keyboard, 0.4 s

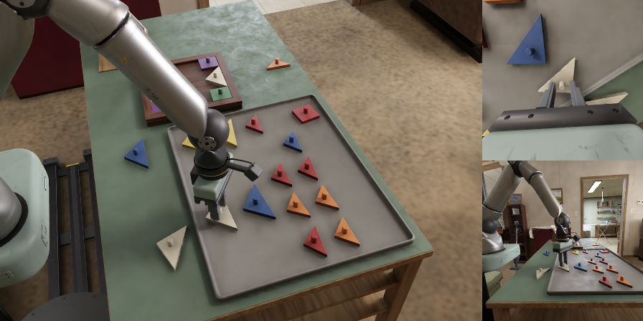R -84 765 618, 0 100 0, -30 0 -96, 28. Base. Camera 800, -3 71 70, 100 5 0

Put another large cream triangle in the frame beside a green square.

> f2 e1 x28
